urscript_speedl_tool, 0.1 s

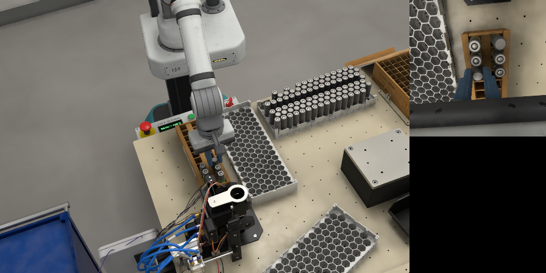R -75 1069 832, 0 100 0, -94 0 -34, 17. Camera 1144, -7 76 65, 100 9 0

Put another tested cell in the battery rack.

speedl(in_tool([-0.005, 0.008, -0.118, 0.00, 0.00, 0.00]), a=5)
rq_move(255)
